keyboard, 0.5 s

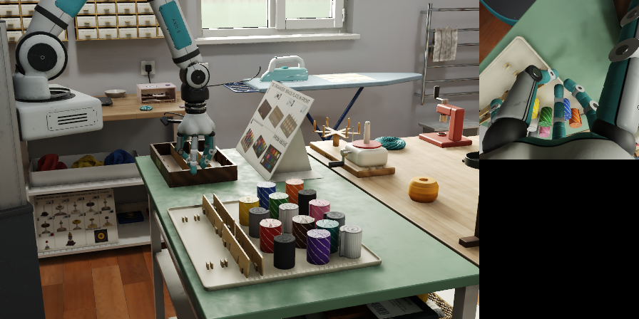R -124 473 1570, 0 100 1, 96 -1 29, 16, tips 0 -16 147, 113 -37 129, 9 13 147, -10 12 147, -113 -37 129. Base. Camera 1396, 0 28 96, 100 1 0

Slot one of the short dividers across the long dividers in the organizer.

> d26 f9 s96
